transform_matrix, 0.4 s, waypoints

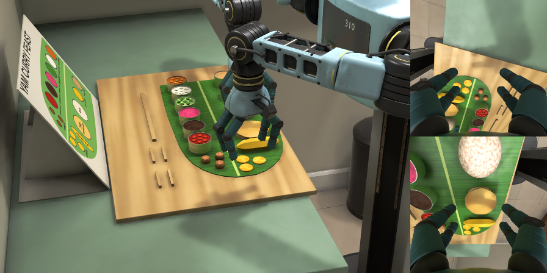R 327 -57 90, 5 23 -97, -98 18 -1, 77, tips 19 -46 131, 19 47 131, -19 47 131, -19 -47 131. L 429 168 127, 0 0 -100, 100 9 0, 70, tips 18 43 129, 19 -43 129, -19 -43 129, -19 43 129. Base. Camera 911 1238 843, -29 -81 -51, -93 36 -3
right matrix: -0.169 -0.984 0.047 0.327 -0.956 0.175 0.234 -0.057 -0.239 -0.006 -0.971 0.090; gripper: 0.077; thumb: 0.019 -0.046 0.131; index: 0.019 0.047 0.131; middle: -0.019 0.047 0.131; ring: -0.019 -0.047 0.131
left matrix: -0.091 0.996 0.005 0.429 0.996 0.091 0.001 0.168 0.001 0.005 -1.000 0.127; gripper: 0.070; thumb: 0.018 0.043 0.129; index: 0.019 -0.043 0.129; middle: -0.019 -0.043 0.129; ring: -0.019 0.043 0.129
base: 0.000 0.000 0.000

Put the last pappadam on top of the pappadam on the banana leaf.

right matrix: -0.167 -0.985 0.031 0.326 -0.972 0.170 0.162 -0.187 -0.165 -0.003 -0.986 0.105; gripper: 0.069; thumb: 0.019 -0.044 0.131; index: 0.019 0.042 0.131; middle: -0.019 0.043 0.131; ring: -0.019 -0.042 0.131
left matrix: -0.091 0.996 0.005 0.429 0.996 0.091 0.003 0.166 0.003 0.006 -1.000 0.128; gripper: 0.069; middle: -0.019 -0.042 0.129
